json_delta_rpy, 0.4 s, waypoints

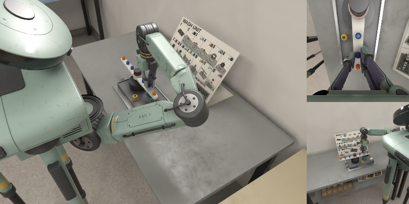R 553 163 142, 0 0 -100, 100 0 0, 14. Base. Camera 156 -573 824, 36 63 -69, 87 -50 0

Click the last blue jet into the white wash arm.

{"arm": {"position": {"x": 0.0, "y": 0.0, "z": -2.0}, "rotation": {"roll": 0.5, "pitch": -0.3, "yaw": 0.0}, "grip": 0.07}, "base": {"forward": -0.1, "left": 0.1, "turn_left": 0.0}}
